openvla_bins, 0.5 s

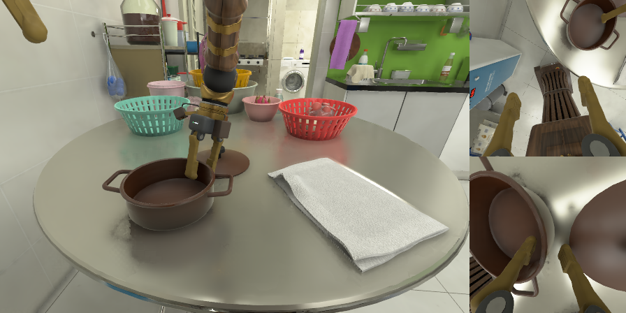R -77 32 504, -22 96 17, 58 -1 81, 41. L -213 -92 151, -1 90 43, 76 -27 59, 100. Camera 1020, 1 -90 -43

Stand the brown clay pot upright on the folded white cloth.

128 128 128 128 127 129 4 128 128 128 128 128 128 255
